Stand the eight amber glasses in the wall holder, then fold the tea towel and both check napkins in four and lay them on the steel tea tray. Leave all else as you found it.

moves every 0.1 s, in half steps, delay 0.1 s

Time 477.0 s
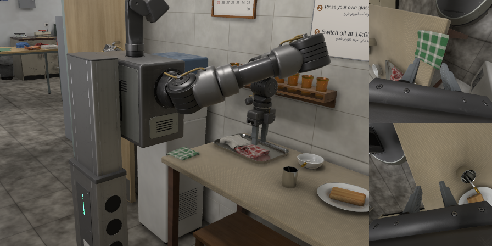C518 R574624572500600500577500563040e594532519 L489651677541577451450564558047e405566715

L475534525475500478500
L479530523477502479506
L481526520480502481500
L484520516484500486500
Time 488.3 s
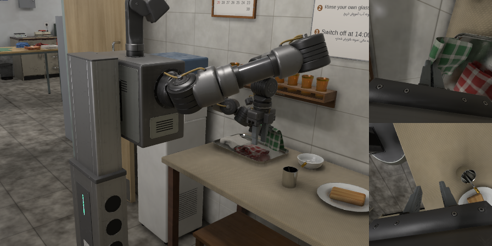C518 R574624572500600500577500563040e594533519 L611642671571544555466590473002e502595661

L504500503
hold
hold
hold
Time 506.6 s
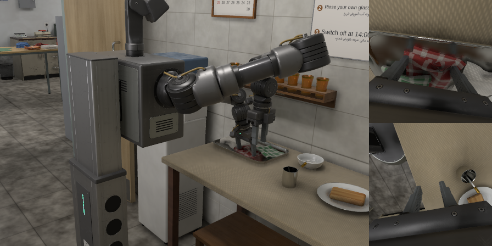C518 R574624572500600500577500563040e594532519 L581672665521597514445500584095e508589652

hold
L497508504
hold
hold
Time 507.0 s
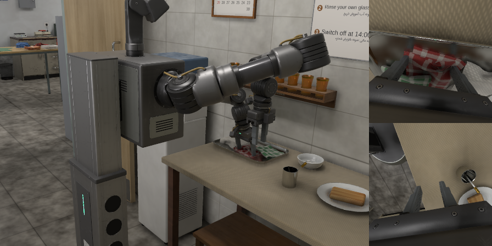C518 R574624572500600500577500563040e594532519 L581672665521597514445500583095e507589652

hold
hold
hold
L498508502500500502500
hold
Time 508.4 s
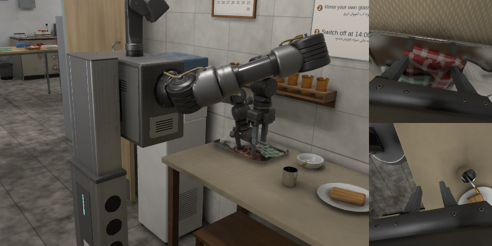C518 R574624572500600500577500563040e594532519 L581672665520597513445500584095e508589652

L498508502500500500507
hold
L498508502500498500504
hold
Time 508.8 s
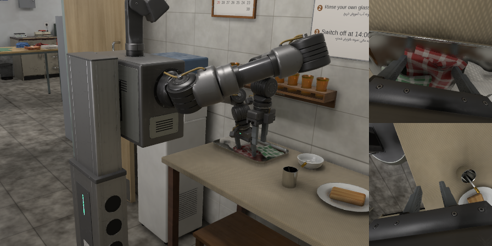C518 R574624572500600500577500563040e594532519 L581672665521597514445500584102e508589652

L498506502500500502504
hold
L500508502
hold
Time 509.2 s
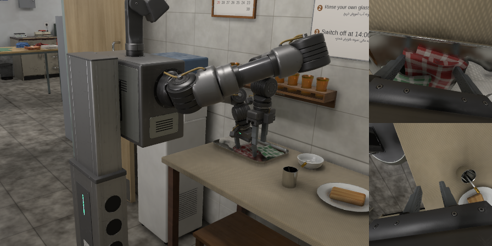C518 R574624572500600500577500563040e594532519 L581672665520597514445499583109e508588650

L498506500
hold
hold
hold
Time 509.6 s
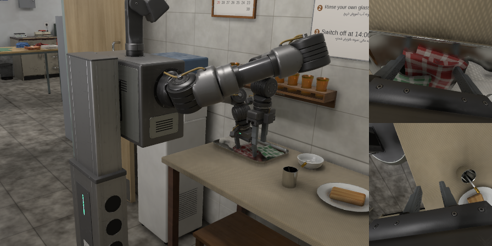C518 R574624572500600500577500563040e594532519 L581672665520597514445500583109e508588651

L498496500
L496490497
L494482497
L494478497
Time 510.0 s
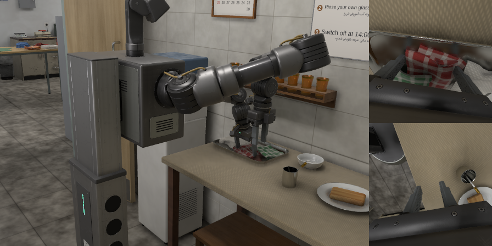C518 R574624572500600500577500563040e594532519 L580670665520597514445499583109e508588652

L494476497
L494478497498500500500
L494478497
L491478495
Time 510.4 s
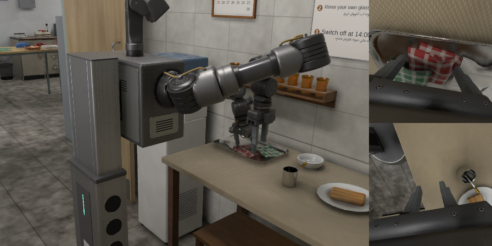C518 R574624572500600500577500563040e594532519 L579665664520597513445500583109e506587658

L485472494
L479466493
L471456490
L465448487e480472546
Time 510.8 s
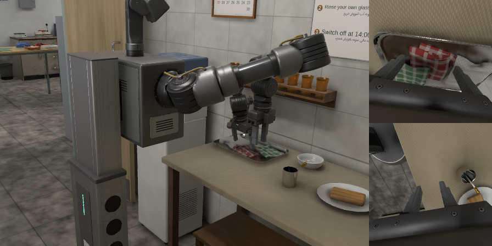C518 R574624572500600500577500563040e594532519 L576659663520597513445500583109e503587663

L461448489500500500500e481450550
L463456489e484442542
L469468492e490452529
L478478495e494468517
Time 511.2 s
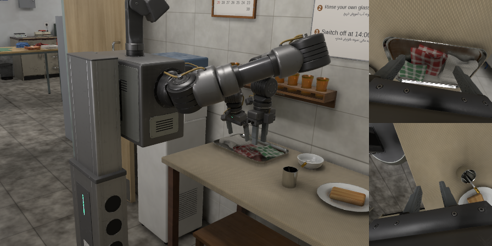C518 R574624572500600500577500563040e594532519 L568648661521597514445500583109e499577674

L488488496e497484508
hold
hold
hold
L504508503500504500494
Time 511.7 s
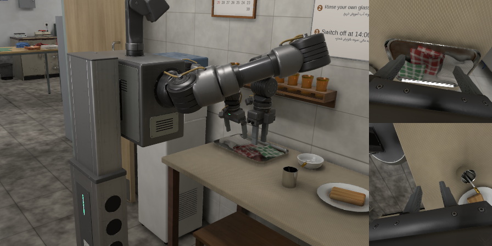C518 R574624572500600500577500563040e594532519 L566647660520597513445500583109e499575675

L507516505500508500482e502498498
L511526508500512500500e504496497
L517532510502514500472e505492493
L520542513502518500500e512494485
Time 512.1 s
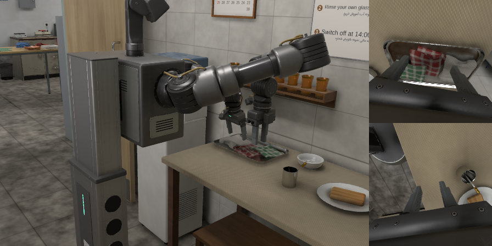C518 R574624572500600500577500563040e594532519 L568651661521597512450500587084e499574674

L524546513502522500485e513500481
L522544513502522500500e511512481
L519538513502518500496e511520481
L513530508500512500500
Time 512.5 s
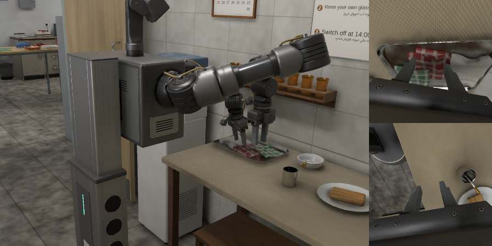C518 R574624572500600500577500563040e594532519 L573660664522597510464498593058e502576670

L509522505500506500500
L508518503
L504518501500502500500
L504518503
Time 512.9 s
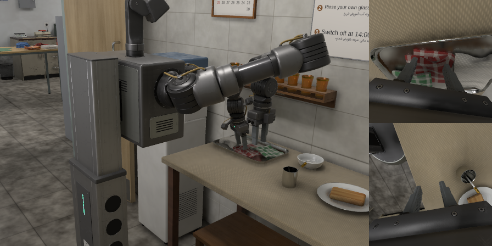C518 R574624572500600500577500563040e594532519 L575665665522597510468498595058e503578667

L504518503
L504518503
L504516503
L502510500
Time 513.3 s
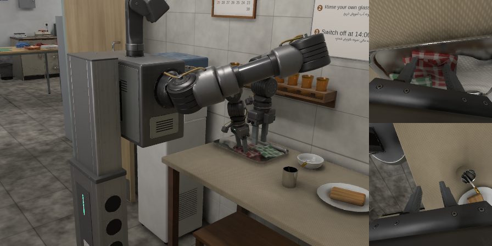C518 R574624572500600500577500563040e594532519 L576669666522597509468498595058e504581665

hold
hold
hold
L498502500
L496504499
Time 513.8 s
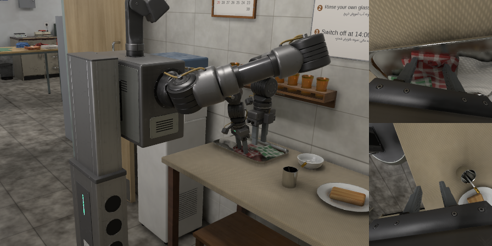C518 R574624572500600500577500563040e594533519 L576670666522597509468498595058e504582664

L496504499500500498500
hold
hold
hold
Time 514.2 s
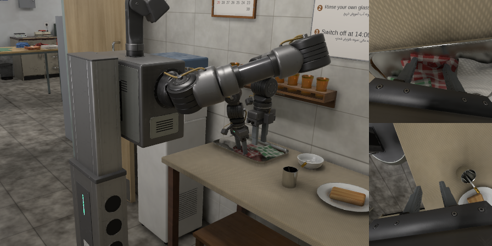C518 R574624572500600500577500563040e594533519 L576671666523597509468498595058e503582666

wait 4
L500500500
L502502500
L502504500
L500506500
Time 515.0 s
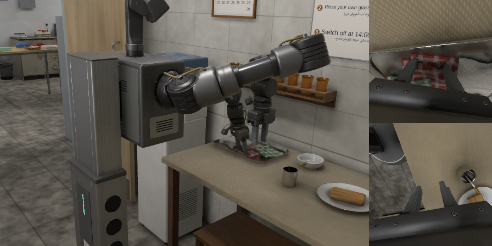C518 R574624572500600500577500563040e594533519 L576671666523597509468498595058e503582666

L500506500
hold
L502504500
L502506502
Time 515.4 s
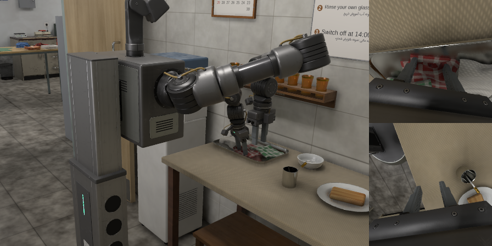C518 R574624572500600500577500563040e594532519 L576672666523597510468498595058e504583665

hold
L500506500
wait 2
L500506500500500500500
L500506502502498500500
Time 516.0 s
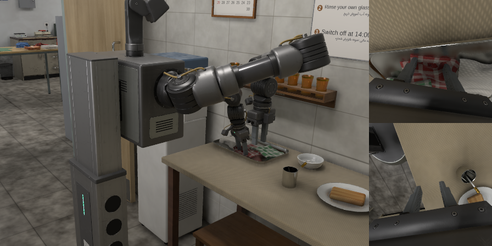C518 R574624572500600500577500563040e594533519 L576672666523597510468498595058e504583664

hold
hold
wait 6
L500506500500500502505
L502506498
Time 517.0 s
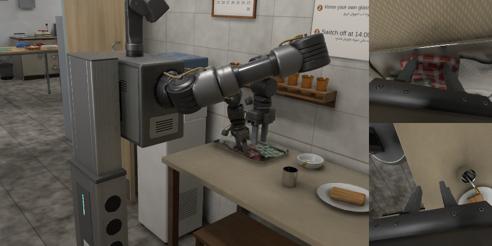C518 R574624572500600500577500563040e594533519 L576672666523597511467497594058e504583663

L502506498500500500509
L504506497
L504506497500500500505
L504506497
